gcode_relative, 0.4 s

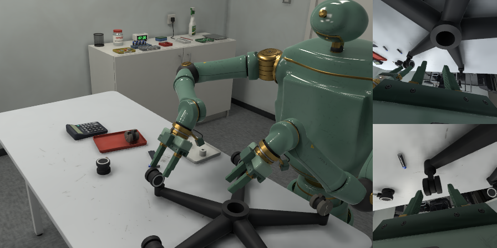R 612 -275 103, 56 -8 -82, 13 99 -1, 62. L 551 -35 141, 44 -46 -77, 67 74 -6, 40. Base. Camera 1234 456 698, -64 -64 -42, -72 70 3

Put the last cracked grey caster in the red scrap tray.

T1 G91 G1 X-26.8 Y38.3 Z16.5 A0.4 B5.7 C14.3 S62.4
T2 G91 G1 X-54.3 Y51.9 Z1.2 A9.0 B13.5 C5.4 S78.0
